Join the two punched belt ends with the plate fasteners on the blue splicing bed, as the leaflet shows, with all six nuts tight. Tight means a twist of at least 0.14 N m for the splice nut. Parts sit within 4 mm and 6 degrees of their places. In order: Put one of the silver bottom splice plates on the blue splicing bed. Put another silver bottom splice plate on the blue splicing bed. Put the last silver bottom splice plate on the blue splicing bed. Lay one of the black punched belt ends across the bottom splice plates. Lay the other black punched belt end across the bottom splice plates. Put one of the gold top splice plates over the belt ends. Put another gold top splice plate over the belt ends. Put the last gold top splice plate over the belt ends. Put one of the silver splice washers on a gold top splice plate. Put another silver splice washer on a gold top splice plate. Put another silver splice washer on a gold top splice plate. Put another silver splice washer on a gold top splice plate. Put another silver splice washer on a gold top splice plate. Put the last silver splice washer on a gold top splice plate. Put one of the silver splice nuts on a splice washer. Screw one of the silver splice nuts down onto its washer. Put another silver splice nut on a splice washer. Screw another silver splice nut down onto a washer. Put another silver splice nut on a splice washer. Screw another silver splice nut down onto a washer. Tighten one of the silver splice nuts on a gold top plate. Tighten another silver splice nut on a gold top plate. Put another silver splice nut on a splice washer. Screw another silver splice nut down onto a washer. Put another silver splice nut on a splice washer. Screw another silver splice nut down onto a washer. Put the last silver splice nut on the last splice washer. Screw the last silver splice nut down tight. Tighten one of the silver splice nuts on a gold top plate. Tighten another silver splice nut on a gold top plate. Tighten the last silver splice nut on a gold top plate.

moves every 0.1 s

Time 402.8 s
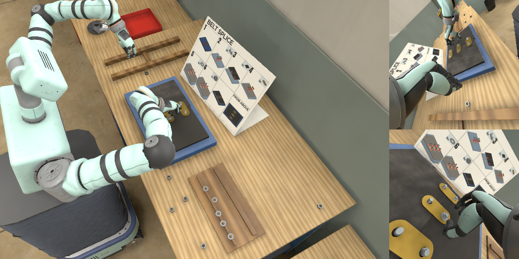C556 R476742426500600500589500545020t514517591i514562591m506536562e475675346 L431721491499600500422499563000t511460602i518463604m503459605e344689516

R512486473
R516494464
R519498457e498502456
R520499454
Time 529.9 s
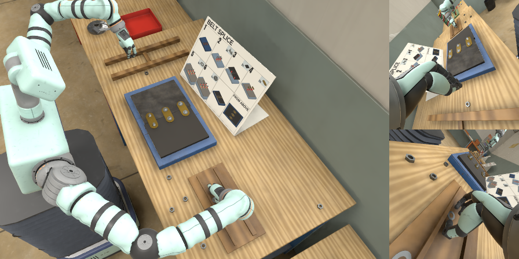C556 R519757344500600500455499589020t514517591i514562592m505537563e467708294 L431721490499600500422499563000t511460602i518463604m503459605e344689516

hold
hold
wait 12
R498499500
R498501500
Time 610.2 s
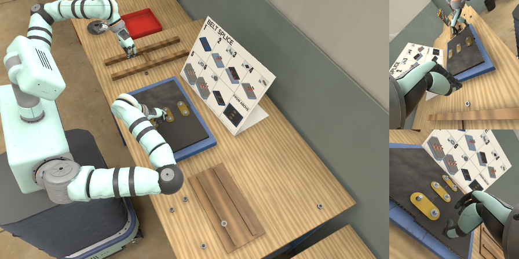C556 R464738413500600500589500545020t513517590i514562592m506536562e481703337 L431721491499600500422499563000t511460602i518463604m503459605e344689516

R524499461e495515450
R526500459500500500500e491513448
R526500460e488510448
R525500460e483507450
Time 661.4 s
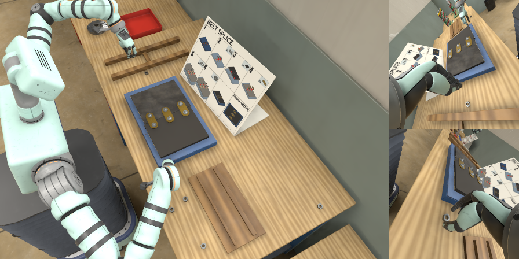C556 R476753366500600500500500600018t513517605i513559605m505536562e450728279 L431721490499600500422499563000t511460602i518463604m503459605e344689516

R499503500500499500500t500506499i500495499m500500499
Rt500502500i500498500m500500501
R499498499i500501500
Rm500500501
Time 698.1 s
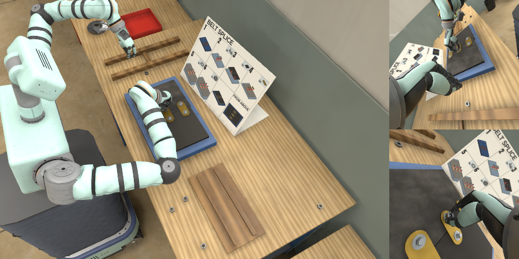C556 R470743439500600500575500566005t512528604i513552606m505538553e478716353 L431721491499600500422499563000t511460602i518463604m503459605e344689516

R499499498500530500500
R500499498500533500500
R500499499500534500500
R499499499500534500500
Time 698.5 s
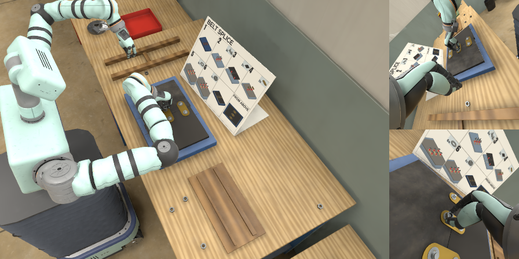C556 R470743439500600500597500522005t512528604i513552605m505538553e476705363 L431721491499600500422499563000t511460602i518463604m503459605e344689516

R499499498500534500500
R499499498500534500500e483454527
R497500498499533500500e471434531
R498500498500533500500e457426535
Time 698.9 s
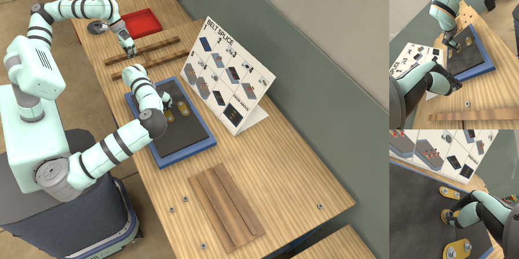C556 R469744439500600499596500471004t513529604i513553605m505538553e468682375 L431721491498600500422499563000t511460602i518463604m503459605e344689516

R500498498501530500500e453444532
R500496499501523500500e461468526
R500497499500513500500e478488515
Re493498505
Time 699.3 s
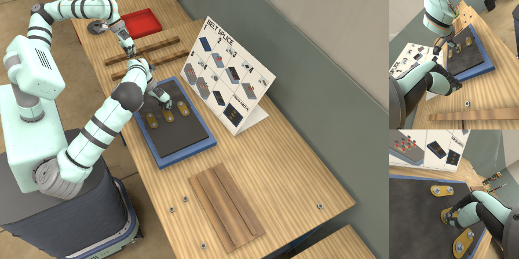C556 R470743439500600500584500445005t512528604i513553605m505538553e452665385 L431721491499600500422499563000t511460602i518463604m503459605e344689516

R500498498
hold
hold
hold
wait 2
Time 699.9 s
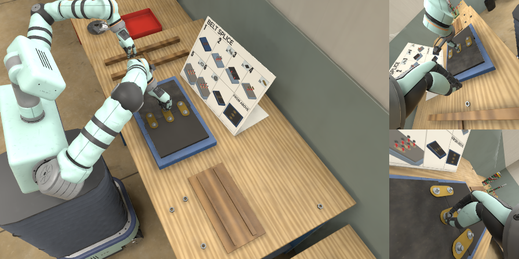C556 R470743439500600499584500445005t512528604i513552605m505538553e451665385 L431721491499600500422499563000t511460602i518463604m503459605e344689516

hold
hold
Rt502512497
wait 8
Rt503511496
hold
hold
hold
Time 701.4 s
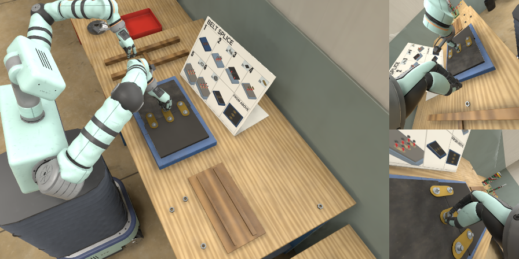C556 R470743439500600499584500445005t514528604i513552605m505538553e451665385 L431721491499600500422499563000t511460602i518463604m503459605e344689516

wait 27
Rt501506499i501494499
Rt500501500i500499500
Rt500499500i500501500
Rt500498500i500501500
Rt500498500i500502500
Rt500497500i500503500
Rt500492500i500507500m500499503
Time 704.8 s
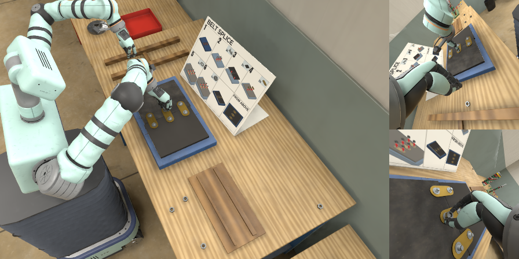C556 R470743439500600499584500445010t513524605i513556606m505537553e451665385 L431721491499600500422499563000t511460602i518463604m503459605e344689516

Rm500499506
Rm500499507
Rm500500505
Rm500500504
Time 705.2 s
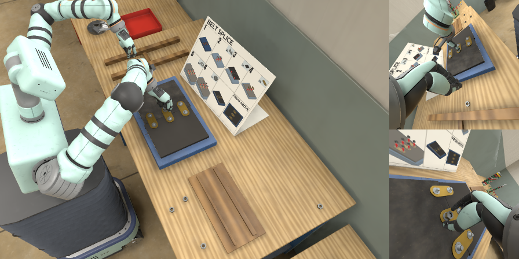C556 R470743439500600499584500445019t513518605i513562606m505536560e451665385 L431721491499600500422499563000t511460602i518463604m503459605e344689516

hold
R499498499501491500500
R500498499501476500500
R500499498500462500500
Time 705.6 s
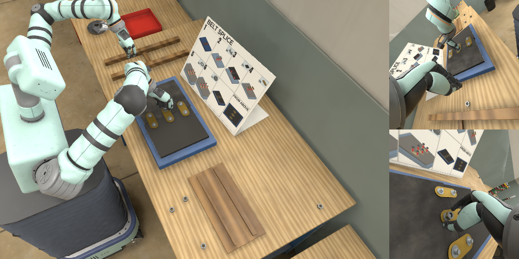C556 R470743439500600500595500468019t513518605i513562606m505536562e454664382 L431721491499600500422499563000t511460602i518463604m503459605e344689516

R500499498500452500500
R500499498500447500500
R499499498500446501500
R499499499501446501500
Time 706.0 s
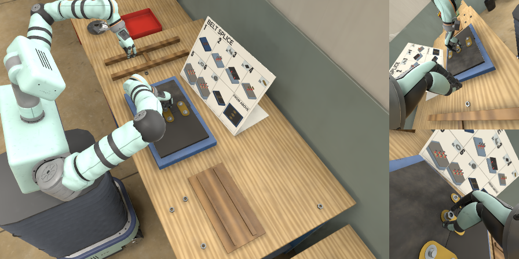C556 R469743439500600499589501546019t513518605i513562606m505536562e468669364 L431721491499600500422499563000t511460602i518463604m503459605e344689516

R500498499501446500500
R500499498501445500500
R500499497500445501500
R500499498501446501500
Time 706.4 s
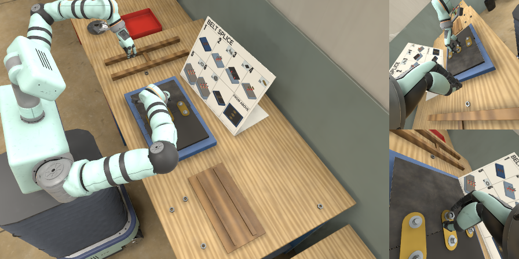C556 R470743438501600498526502597019t513518605i513562606m505536562e477681346 L431721491499600500422499563000t511460602i518463604m503459605e344689516

R500499499501447501500
R501498500501448501500
R501498500500447502500
R500499499500445502500
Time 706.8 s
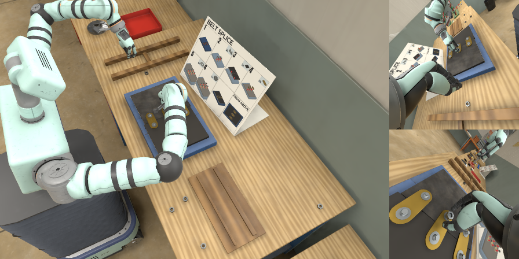C556 R470743438501600499448502585019t513518605i513562606m505536562e480695346 L431721491499600500422499563000t511460602i518463604m503459605e344689516

R498499499500445502500
R498499499501455501500
R498498500501477501500
hold
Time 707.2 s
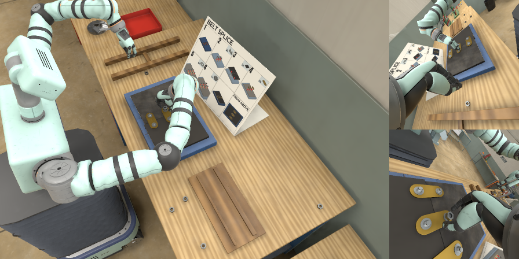C556 R470743439500600501412500548019t513518605i513562606m505536562e478702358 L431721491499600500422499563000t511460602i518463604m503459605e344689516

hold
R499499498
hold
hold
R499499499
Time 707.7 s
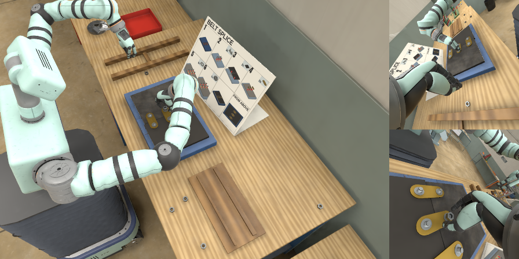C556 R470743439500600500412500548019t513518605i513562606m505536562e477702359 L431721491499600500422499563000t511460602i518463604m503459605e344689516

hold
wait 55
Rt500506500i500493500
R500499498500502500500
R501499498500513500500i500492499
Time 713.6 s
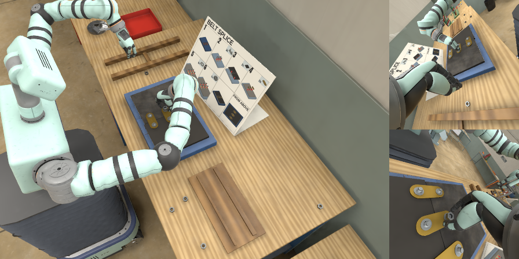C556 R470743438500600500413500549013t513521605i513557606m505536562e478702358 L431721491499600500422499563000t511460602i518463604m503459605e344689516

R500499498500527500500t500505500i500492499e505494479
R500498498500541499500t499504500i500493500
R500498498500550499500t500505500i499500500
R500498498500554500500t500501499i500498499
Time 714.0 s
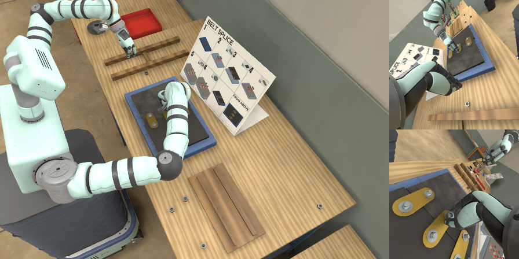C556 R470744438501600499454501589007t513525605i513553606m505536562e480696347 L431721491499600500422499563000t511460602i518463604m503459605e344689516

R500498498501555500500t500504499i501492498
R499498499501553500500t501508498i502487497m500500498
R499498499501552500500t501511497i502486496m500500497
R499498498501553499500
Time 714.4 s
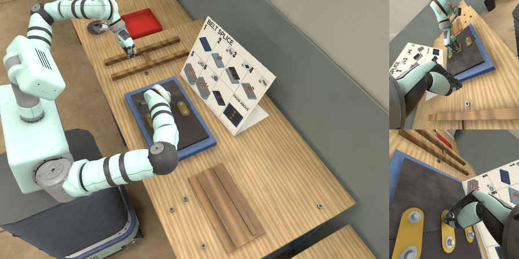C556 R470744439499600499533501594005t512527605i513552606m505536561e477680346 L431721491499600500422499563000t511460602i518463604m503459605e344689516

R499498498501555499500m500500497
R499498498500556499500e479473544 Le503503501
R499498499500555499500m500500497e472473550
R499498499499551498500
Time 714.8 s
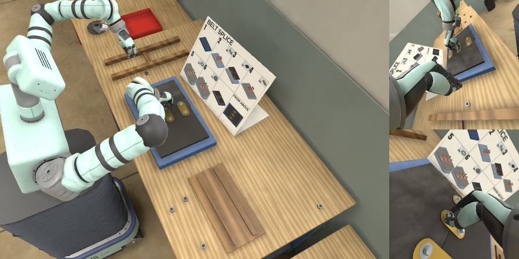C556 R470744439499600501592501539005t513527604i513552606m505537558e468668363 L431721491499600500422499563000t511460602i518463604m503459605e344689516

R500497498499547499500
R500497498499541499500m500500497
R499497498499532499500
R499497498500519499500
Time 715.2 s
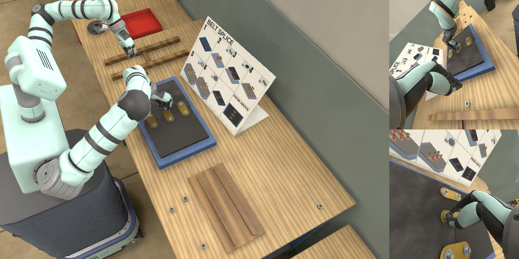C556 R470744439499600500598501479005t513526604i513551606m506537554e457663378 L431721491499600500422499563000t511460602i518463604m503459605e344690516

Rt501509497i502490497m500501498
Rt501508497i501491497
Rt501505498i501495498m500501500
R499498499t500505499m500500502
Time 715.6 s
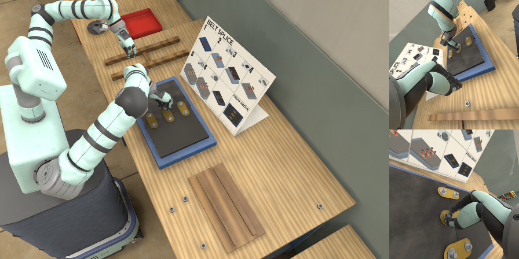C556 R470744439500600500596500473006t513526604i513552606m506538553e455663379 L431721491499600500422499563000t511460602i518463604m503459605e344690516

hold
hold
Rm500500501
Rm500500501
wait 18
Rt501503499i500497499
Rt500501500i500499500
Rt500499500i500501500
Rt500498500i500502500
R499499498t500498500i500502500
Rt500497500i500503500
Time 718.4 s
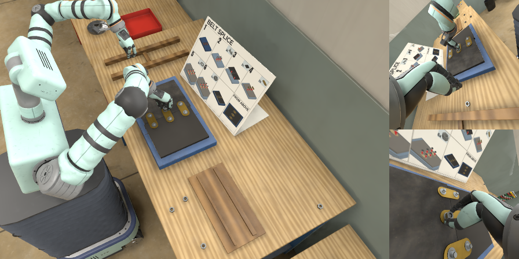C556 R470744439500600500596500473010t513524605i513555606m506537556e455663380 L431721491499600500422499563000t511460602i518463604m503459605e344690516

Rt500493500i500507500m500500502
Rm500499503
Rm500500505
Rm500500504
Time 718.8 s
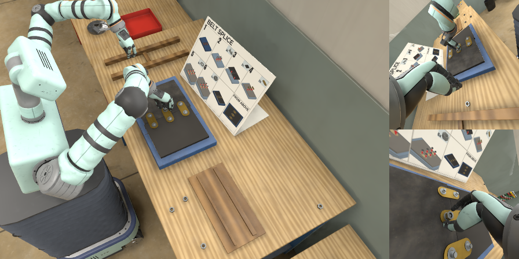C556 R470744439500600500596500473019t513518605i513561606m506537559e455663380 L431721491499600500422499563000t511460602i518463604m503459605e344690516

Rm500500503
Rm500500502
R500498499500494500500
R499498499500481500500
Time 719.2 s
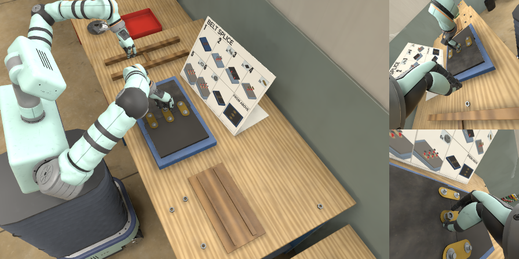C556 R470743439500600500597500477019t513517605i513561606m506537562e456663379 L431721491499600500422499563000t511460602i518463604m503459605e344690516

R499499498500467500500
R500499498500455500500
R500499498500448500500
R500499498500446501500
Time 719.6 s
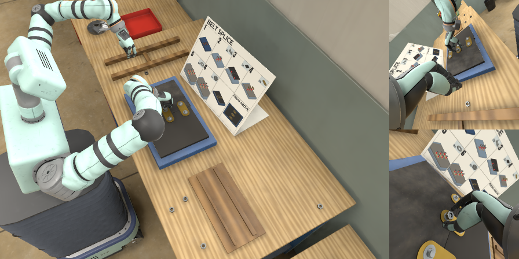C556 R470744439500600499592500539020t513517605i513561606m506537562e468668364 L431721491499600500422499563000t511460602i518463604m503459605e344690516

R499499499501446501500
R499499499501445501500
R500499498501446501500
R500498498501448501500
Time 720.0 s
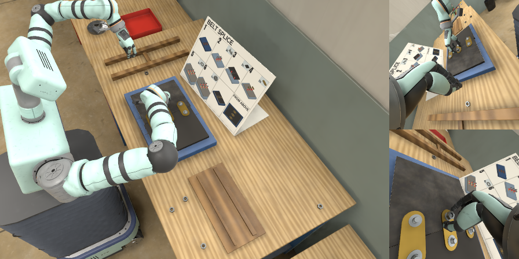C556 R470744438500600498524502597020t513517605i513562606m506537562e477680346 L431721491499600500422499563000t511460602i518463604m503459605e344690516

R500498500501449501500e509538489
R501499500501448501500e507546501
R500500499501446501500
R499499499501445501500
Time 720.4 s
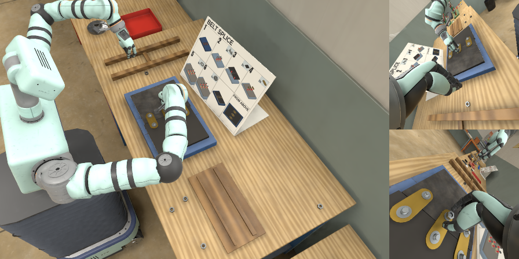C556 R470744438501600499446501584020t513517605i513562606m506537562e480696346 L431721490499600500422499563000t511460602i518463604m503459605e344689516

R499498500500446501500
R498498500500450501500
R498498499500459501500e488511541
R498498499499477500500e492508526
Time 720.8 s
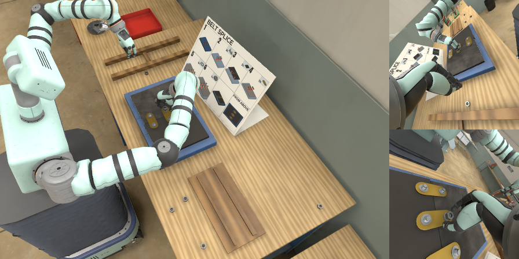C556 R471743439500600501406500533020t513517605i513562606m506537562e476703362 L431721491499600500422499563000t511460602i518463604m503459605e344689516

R498499498499493500500e497503511
hold
hold
hold
